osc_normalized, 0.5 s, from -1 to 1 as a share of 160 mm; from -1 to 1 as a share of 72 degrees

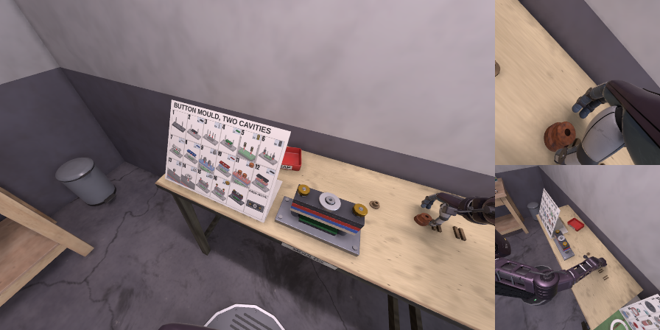R 618 -360 44, 0 -1 -100, 100 9 0, 50, tips 13 8 105, 20 70 105, 5 71 105, -8 34 55, -18 33 50. Base. Camera 124 31 557, 63 30 -72, 43 -90 0

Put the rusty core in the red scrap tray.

[0.002, 0.000, -0.072, 0.000, 0.000, 0.000, -0.23, 0.000, 0.000, 0.000, 0.000, 0.000, 0.000, 0.000, 0.000, 0.000, 0.000, 0.000, 0.000, 0.000, 0.000, 0.000, 0.000, 0.000, 0.000]
